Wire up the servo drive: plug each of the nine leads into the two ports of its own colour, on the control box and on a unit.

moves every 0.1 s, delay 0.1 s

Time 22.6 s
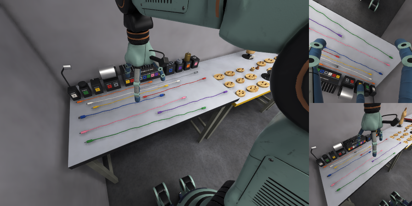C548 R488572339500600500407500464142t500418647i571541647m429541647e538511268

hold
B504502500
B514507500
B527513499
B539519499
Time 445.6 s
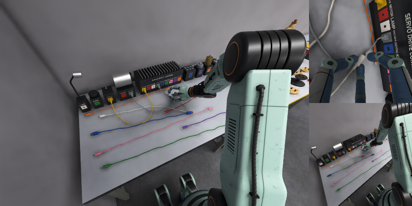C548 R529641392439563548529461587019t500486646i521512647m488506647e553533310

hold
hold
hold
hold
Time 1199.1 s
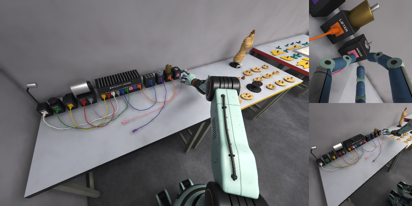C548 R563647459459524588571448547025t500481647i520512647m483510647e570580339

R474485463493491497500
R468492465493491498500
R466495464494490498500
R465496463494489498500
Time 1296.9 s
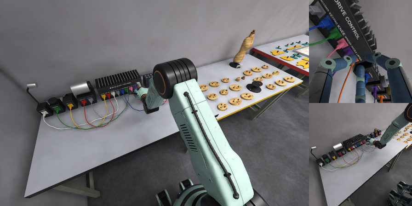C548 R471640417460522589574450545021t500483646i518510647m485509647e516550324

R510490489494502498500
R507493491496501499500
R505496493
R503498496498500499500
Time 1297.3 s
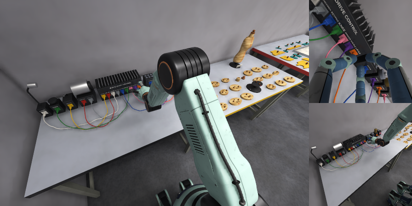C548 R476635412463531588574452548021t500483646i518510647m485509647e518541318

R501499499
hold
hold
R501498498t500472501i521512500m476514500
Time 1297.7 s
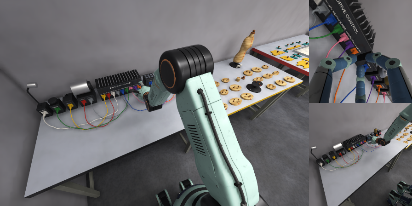C548 R477635411463533587573453549021t500483646i518510647m485509647e519539317

R502495495499500500500t500462501i531518500m466520500
R504491491t500456500i538522499m460523499
R505487486498500499500t500459499i537521499m462522499
R508483481497500498500t500470499i526515499m474515499
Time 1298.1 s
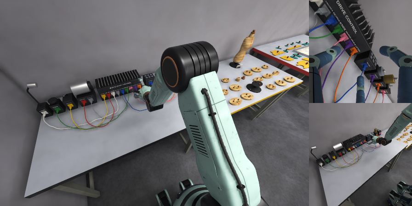C548 R478632407463534587573453549102t500441648i551529648m450529648e520536315

R511481477496499498500t500484498
R512484474496499499500
R512487473497499499500
R511489472498498499500
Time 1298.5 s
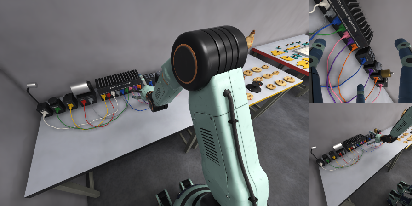C548 R483625397463539584572454553142t500418646i571541647m429541647e525526306

R510489472498498499500
R509489471498498499500
R507490470498498499500
R508491470498498499500
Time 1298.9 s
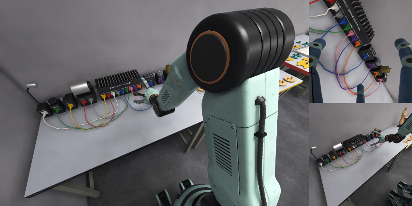C548 R487620384461542582569454556142t500418646i571541647m429541647e530518296

R508494472498498499500
R507495476498498499500
R504496482
R502497488499499500500
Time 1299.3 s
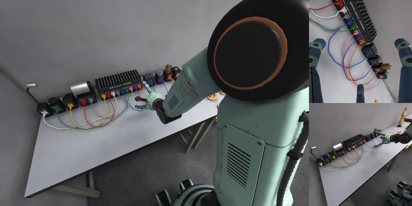C548 R490617372460544580567455559142t500418646i571541647m429541647e534513287

R501498492
R500499496
hold
hold
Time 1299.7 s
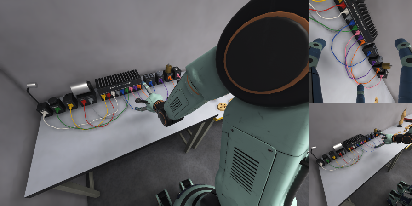C548 R490616369459545579567455560142t500418646i571541647m429541647e535511284

hold
hold
hold
hold
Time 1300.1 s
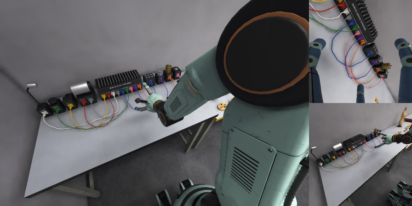C548 R490616369459545579567455560142t500418646i571541647m429541647e535511284

hold
hold
hold
hold
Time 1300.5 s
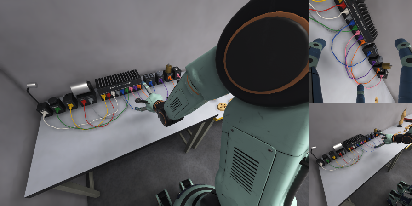C548 R490616369459545579567455560142t500418646i571541647m429541647e535511284

done
